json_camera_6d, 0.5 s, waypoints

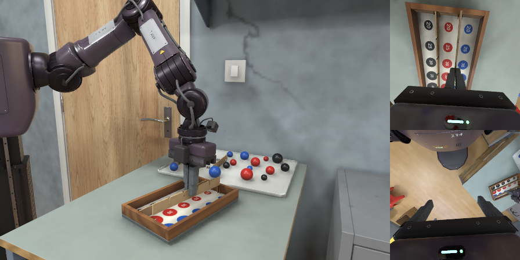R -491 -248 505, -1 98 21, 90 -8 43, 110. L -11 143 650, -3 98 18, 75 14 -64, 2. Base. Camera 336, 1 -98 -21
{"right": {"position": [-0.491, -0.248, 0.505], "rotation": [-0.436, -0.193, 0.879, 0.900, -0.084, 0.428], "gripper": 0.110}, "left": {"position": [-0.011, 0.143, 0.650], "rotation": [0.660, -0.116, 0.743, 0.751, 0.142, -0.645], "gripper": 0.002}, "base": [0.000, 0.000, 0.000]}

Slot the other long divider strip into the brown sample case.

{"right": {"position": [-0.492, -0.248, 0.506], "rotation": [-0.436, -0.192, 0.879, 0.900, -0.084, 0.428], "gripper": 0.110}, "left": {"position": [-0.009, 0.153, 0.654], "rotation": [0.660, -0.139, 0.738, 0.751, 0.143, -0.645], "gripper": 0.000}, "base": [0.000, 0.000, 0.000]}
